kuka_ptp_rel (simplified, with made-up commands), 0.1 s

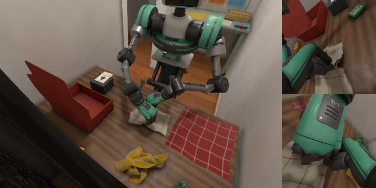R joints 61 5 -49 61 71 -76 -54, 545 69 59, 0 1 -100, -1 100 1, 0, tips 17 35 125, 21 51 126, 4 49 125, -12 47 122, -28 50 110. L joints 35 29 -35 107 58 -77 -26, 460 50 60, 1 -1 -100, -36 93 -1, 0, tips 14 -38 125, 21 -53 126, 4 -53 126, -13 -48 123, -27 -49 109. Torso joints 259. Base. Camera 973 216 694, -64 -30 -70, -46 89 4

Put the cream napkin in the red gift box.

R: PTP_REL {A1 0.03, A2 0.12, A3 0.06, A4 0.23, A5 0.03, A6 -0.15, A7 0.13}
L: PTP_REL {A1 0.03, A2 0.09, A3 0.09, A4 0.27, A5 0.08, A6 -0.19, A7 0.18}
L: SET_index({index_x -0.1, index_y 1.3, index_z -0.2})
L: SET_middle({middle_x -0.8, middle_y 1.6, middle_z 0.4})
